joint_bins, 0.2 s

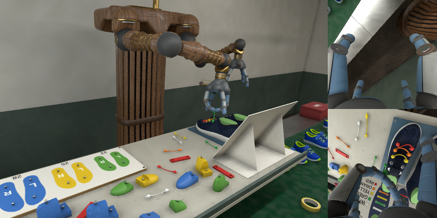R joints 11 91 -101 110 82 -94 40, 545 53 157, 13 -25 -96, 53 84 -15, 0, tips 0 -8 163, 131 0 169, 0 9 163, -131 0 169. L joints -56 -66 102 135 81 -115 97, 267 603 221, 0 0 -100, 0 -100 0, 195, tips 0 110 179, 110 0 179, 0 -110 179, -110 0 179. Torso joints 492. Base. Camera 1336 -947 557, -74 60 -31, 62 79 4

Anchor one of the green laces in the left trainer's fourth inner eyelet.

121 125 124 124 122 128 132 0 128 128 128 128 128 128 128 128 128 128 128 128 128 128 128 128 127 128 127 255 128 128 128 128 128 128 128 128 128 128 128 128 129 128 128 128
